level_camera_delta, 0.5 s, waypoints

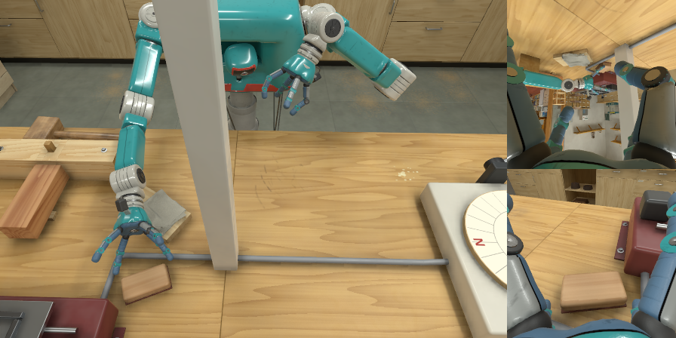R -267 689 318, 27 21 -94, -72 69 -5, 126, tips 0 -92 110, 92 0 111, 0 92 111, -92 0 111. L 66 529 685, -52 73 -45, 85 47 -21, 72, tips 0 43 123, 96 0 108, 0 -42 123, -92 0 112. Camera 1642, 0 76 65, 100 0 0

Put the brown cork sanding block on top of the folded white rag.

R496504497500495500500t500498498i504500497m500504497r497500497 L500500500500500500500t500500500i500500500m500500500r497500497
